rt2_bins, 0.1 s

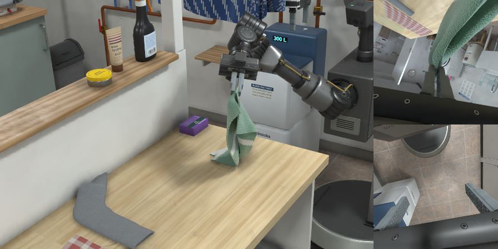R 313 51 207, 0 0 -100, 0 100 0, 110. L 139 855 249, -38 84 -39, -87 -47 -16, 6. Camera -604 2133 879, 52 -73 -44, -82 -57 -4

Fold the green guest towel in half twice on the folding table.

0 128 128 128 128 128 128 0 128 136 122 127 126 120 243
